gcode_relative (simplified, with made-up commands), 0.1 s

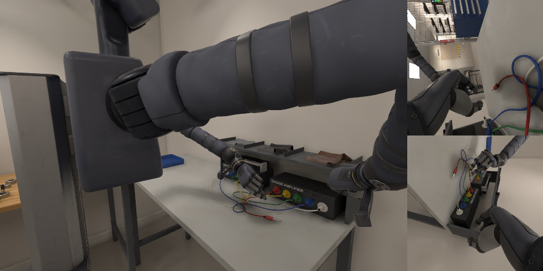R 602 -319 170, 79 0 -62, 0 100 0, 12, tips 14 28 124, 15 66 125, 7 43 74, -10 40 66, -22 39 60. L 529 -58 85, 51 -62 -60, 74 67 -6, 12, tips 15 -28 125, 15 -66 126, 6 -44 74, -10 -40 66, -21 -39 60. Base. Camera -24 -542 432, 51 85 -15, 86 -52 -2

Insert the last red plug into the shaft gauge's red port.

T1 G91 G1 X0.0 Y0.0 Z0.0 A0.0 B0.0 C0.0 S12.3
T2 G91 G1 X-3.2 Y-3.4 Z-3.3 A0.6 B-0.7 C-2.3 S11.3
